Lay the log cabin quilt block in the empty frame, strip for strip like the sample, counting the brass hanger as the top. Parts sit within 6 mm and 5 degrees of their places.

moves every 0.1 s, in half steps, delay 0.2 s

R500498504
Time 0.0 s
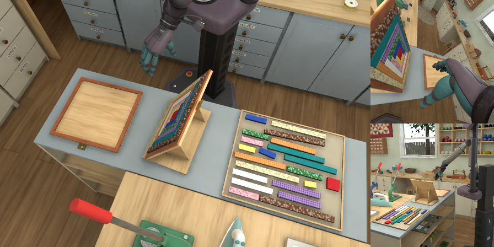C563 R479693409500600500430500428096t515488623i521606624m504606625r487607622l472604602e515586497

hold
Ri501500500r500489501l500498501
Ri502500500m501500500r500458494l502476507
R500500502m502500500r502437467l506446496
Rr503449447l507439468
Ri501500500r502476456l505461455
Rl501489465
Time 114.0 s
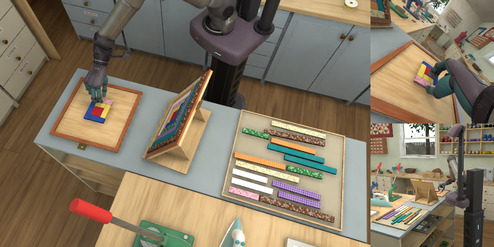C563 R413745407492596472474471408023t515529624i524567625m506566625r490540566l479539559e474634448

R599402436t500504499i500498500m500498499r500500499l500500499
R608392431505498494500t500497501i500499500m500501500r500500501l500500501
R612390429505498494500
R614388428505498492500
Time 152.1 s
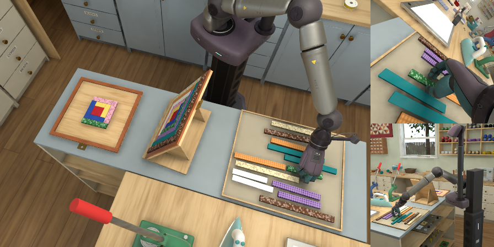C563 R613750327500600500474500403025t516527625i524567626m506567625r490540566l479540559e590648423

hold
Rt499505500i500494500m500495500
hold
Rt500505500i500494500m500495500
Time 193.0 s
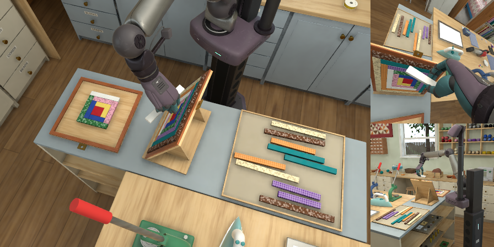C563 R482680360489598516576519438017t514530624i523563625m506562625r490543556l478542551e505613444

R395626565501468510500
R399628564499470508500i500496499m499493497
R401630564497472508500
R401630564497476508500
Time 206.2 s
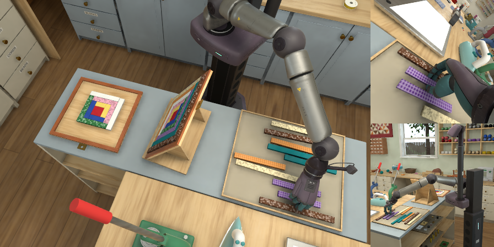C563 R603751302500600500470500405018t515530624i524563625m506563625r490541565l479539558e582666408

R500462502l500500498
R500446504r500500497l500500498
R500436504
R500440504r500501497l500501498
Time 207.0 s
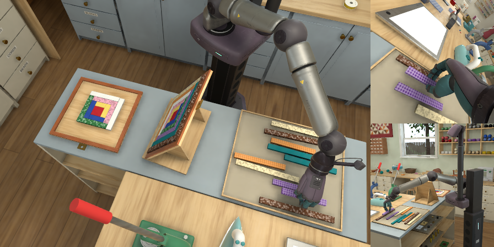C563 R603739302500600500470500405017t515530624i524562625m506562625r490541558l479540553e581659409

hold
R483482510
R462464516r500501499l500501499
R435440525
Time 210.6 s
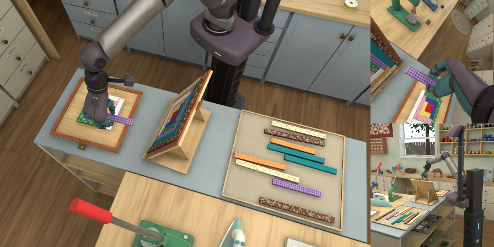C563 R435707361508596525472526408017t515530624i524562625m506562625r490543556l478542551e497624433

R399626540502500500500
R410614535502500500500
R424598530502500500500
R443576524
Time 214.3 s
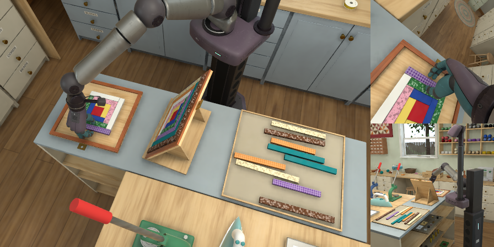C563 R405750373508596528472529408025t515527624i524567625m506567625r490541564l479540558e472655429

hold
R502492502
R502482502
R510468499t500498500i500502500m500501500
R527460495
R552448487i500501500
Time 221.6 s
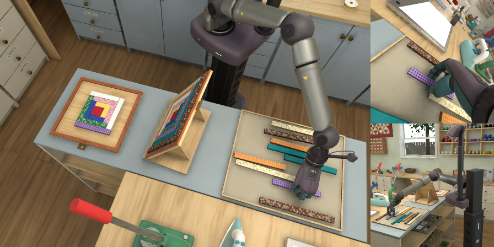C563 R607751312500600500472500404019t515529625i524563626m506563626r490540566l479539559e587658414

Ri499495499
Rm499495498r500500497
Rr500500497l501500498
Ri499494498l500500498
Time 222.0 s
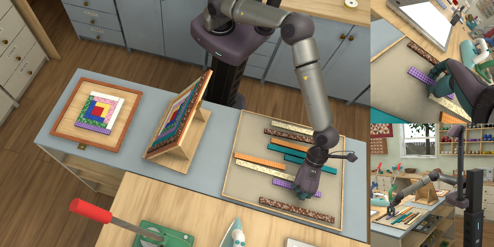C563 R607751312500600500472500404017t515531624i524564625m507563625r490540563l479539557e587658414

Rr500500497l500500498
Rr500500497l500500498
hold
R500496502r500501498l500501498
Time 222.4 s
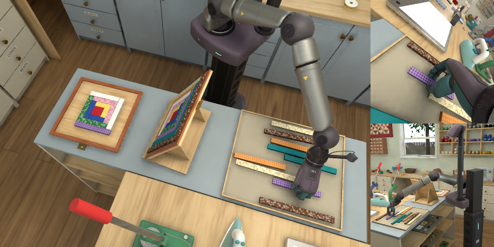C563 R607751312500600500472500404017t515531624i524563625m506563625r490540560l479539554e587658414

R500490504
R500480504
R500462504r500501499l500501499
R500446502
R500438502
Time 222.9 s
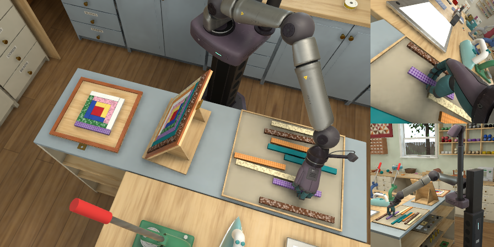C563 R607750312500600500472500404017t515531624i524563625m506563625r490541558l479540552e587657414

R498440502r499501499l500501499
R498456502
hold
hold
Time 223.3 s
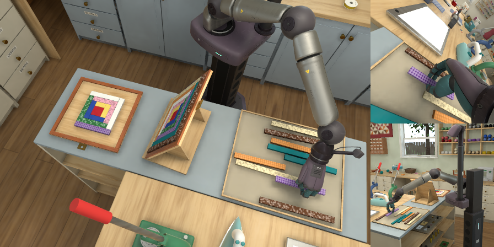C563 R607741312500600500472500404017t515531624i524563625m506563625r490541557l478541551e585652416

hold
hold
R483480508
R466462513500504500500
R442436520502508500500
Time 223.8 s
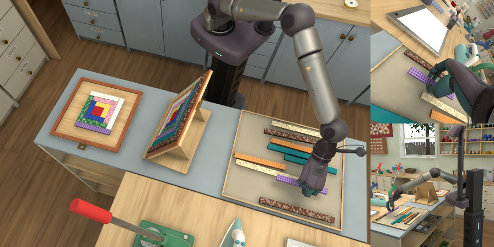C563 R607738312500600500472500404017t515531624i524563625m506563625r490542556l478542551e585651416

R423416524502514500500
R404398530504518500500
R392386535504522500500
R383380538504526498500
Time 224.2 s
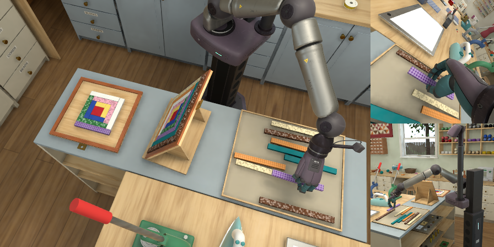C563 R599730314500600500468501405017t515531624i524563625m506563625r490542556l478542551e581643419

R381380540506528499500
R379380539506532499500
R377382539506534499500t500510497m500495499r500501499
R375386541506536499500
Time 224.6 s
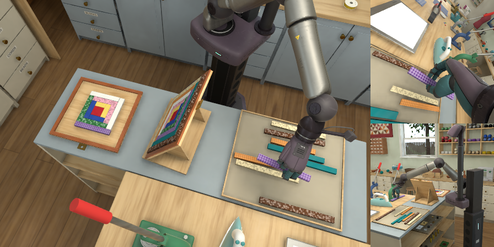C563 R581711319501600502456503410017t515531624i524563625m506563625r490542556l478542551e573628426

R371388543506536499500
R369392544506538499500e463464530
R366394546506540499500
R362402548506540497500
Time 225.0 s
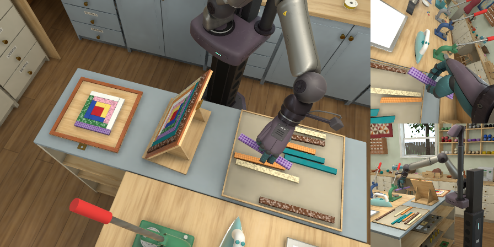C563 R561693326503600505439506421017t514531624i524563625m506563625r490543556l478542551e565619433

R360408549506540497500
R354418551504540496500
R349430554504540496500
R345448558505538494500
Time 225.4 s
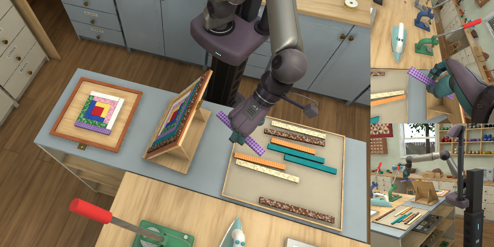C563 R539676333507600507423510437017t514531624i524563625m506563625r490543556l478542550e558614438

R341466561505538494500
R340488563505538494500
R340508565503536494500
R344530566503536494500
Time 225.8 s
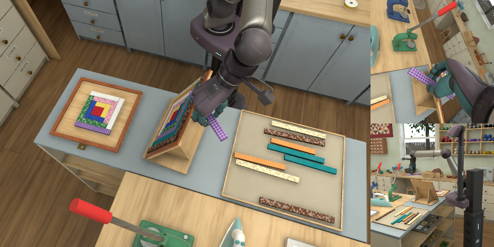C563 R514667341511599508411513456017t514531624i524563625m506563625r490543556l478542550e551611439

R346546566501534494500
R352562565501534494500
R356574565501532494500e461516468
R360584564501530494500
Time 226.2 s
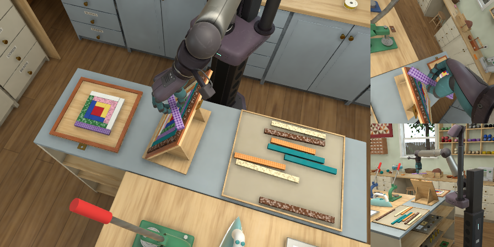C563 R488670352516598507405517475017t514531624i524563625m506563625r490543556l478542550e544610438

R363590562500528496500
R367594562498526496500
R369596562498526496500
R371598563496524496500
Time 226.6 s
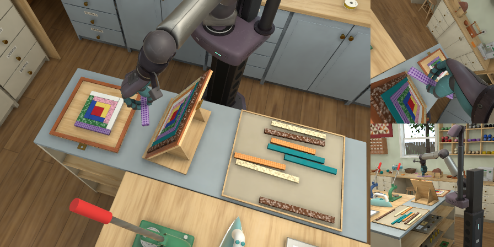C563 R465684361521598504403521492017t514531624i524563625m506563625r490543556l478542550e536613432

R371600561496522496500
R371602559496520496500
R371602559498518496500
R371600559498518496500
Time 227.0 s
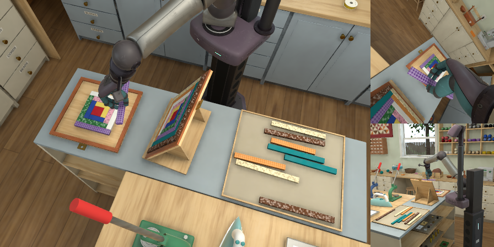C563 R443700370524597500403524505017t514531624i524563625m506563625r490543556l478542550e525619426

R373600561498516496500
R371600561496516498500
R373600561496514498500
R375596559496512498500
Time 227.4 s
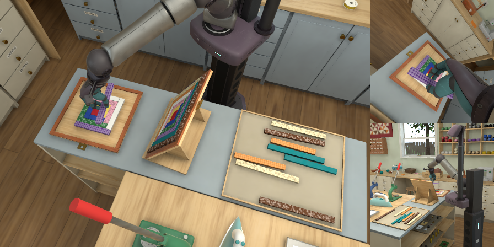C563 R422717379527596497405527515017t514531624i524563625m506563625r490543556l478542550e508629420

R379592556498510500500
R392580551498508500500
R407570542498508500500
R428552533
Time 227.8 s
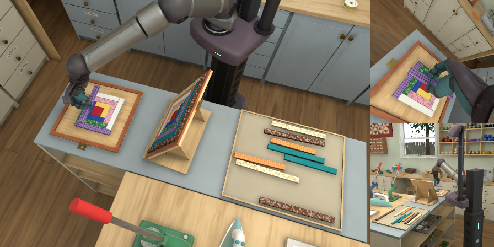C563 R401733389528596493407529522017t514531624i524563625m506563625r490543556l478542550e490643420

R449538525
R470522515
hold
Rt502510498m500494498
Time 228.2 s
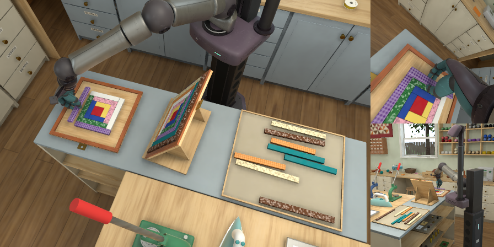C563 R388743394529595492408530524017t514531624i524563625m506563625r490543556l478542550e478654423

hold
hold
hold
R502498502
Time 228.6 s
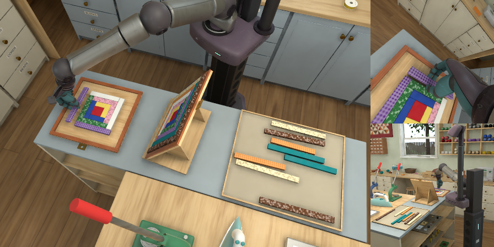C563 R386745395528596492408530524017t515530624i524563625m506563625r490543556l478542550e476656423

R504498502
hold
hold
hold
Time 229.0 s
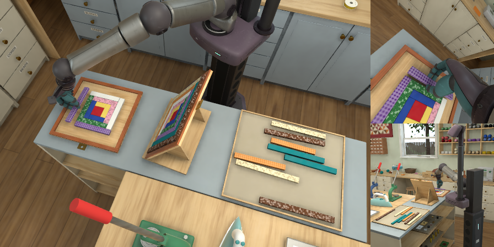C563 R386745395528596492408529525017t515530624i524563625m506562625r490543556l478542550e476656423

R502512502
R502524502
R502530504
R502526502
R504514502
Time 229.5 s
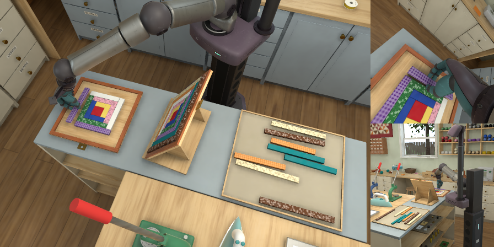C563 R386746395528596492408529525017t515530624i524563625m506562625r490543556l478542550e476656423

R506506501
R506500501
R506498501t500508498i500497499m500496498
R506498501t500503500i500499500m500499500
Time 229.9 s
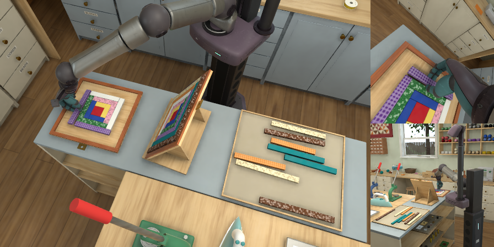C563 R387750395528596492408530525017t515530624i524563625m506562625r490543556l478542550e476658423

Rt500499500i500501500m500501500
Rt500497500i500503500m500503500
Rt500497500i500503500m500503500
hold
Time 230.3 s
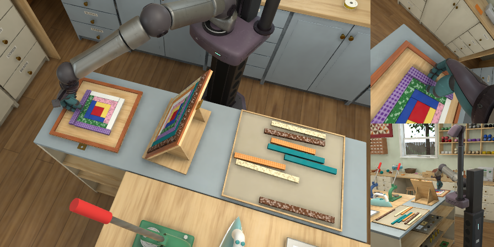C563 R387750395528596492408529525019t515529625i524563625m506563626r490543556l478542550e477657422

Rm500502500r500499502l500499501
Rr500498506l501498505
Rr500499504l500498504
Rr500498504l501498506
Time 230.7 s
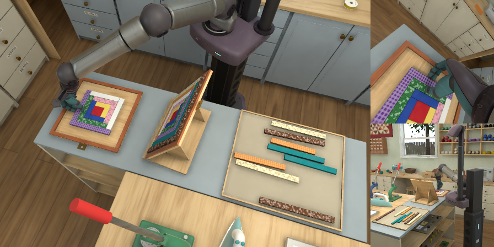C563 R387750395528596492408529525025t515527625i524566625m506566626r490542556l478542551e477657422

Rr500499505
Ri500501501l501499504
Rr500501503
Ri500501500r500500502
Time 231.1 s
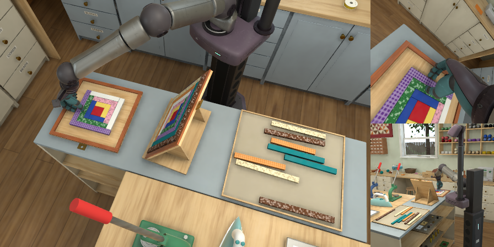C563 R387750395528596492408529525025t515526625i524566625m506567625r490540562l478539557e477657422

Rr500500501
R500492502
R500482502
R512470501i500499500
R532462497500498500500
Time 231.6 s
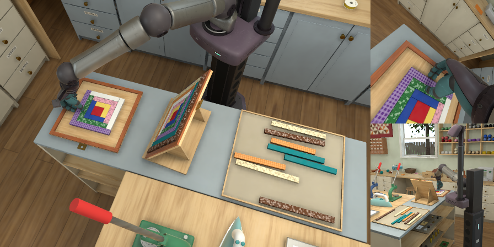C563 R387750395528596492408530525026t515526625i524568625m506567625r490540566l479539559e477657422

R561450494500494502500e556438484
R590436489500492502500
R616422486500488502500
R634410484500484502500
